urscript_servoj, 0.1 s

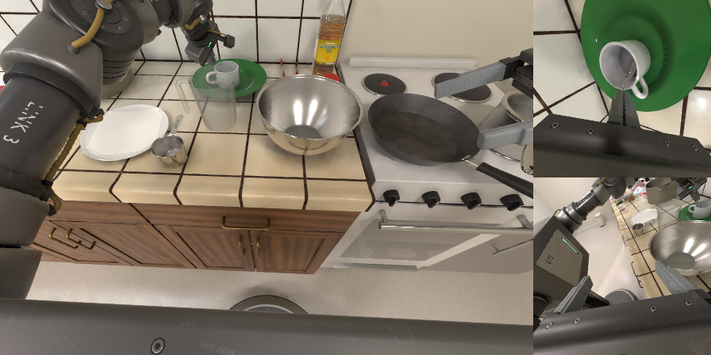R joints 69 69 -20 129 -62 47 -76, 363 -237 275, 2 89 -45, 99 -9 -13, 110. L joints 105 2 -136 32 -46 22 -157, 846 216 95, 58 3 -82, -74 43 -51, 2. Torso joints 668. Camera 124 3 444, 59 3 -81, 4 -100 0
servoj([1.2049, 1.2012, -0.3408, 2.2559, -1.0863, 0.8280, -1.3264]) # right
rq_move(0) # right
servoj([1.8400, 0.0285, -2.3819, 0.5648, -0.8006, 0.3915, -2.7363]) # left
rq_move(251) # left
set_torso([0.668])

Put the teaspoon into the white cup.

servoj([1.2038, 1.2020, -0.3399, 2.2566, -1.0850, 0.8283, -1.3257]) # right
servoj([1.8327, 0.0297, -2.3811, 0.5653, -0.7943, 0.3836, -2.7335]) # left
rq_move(255) # left
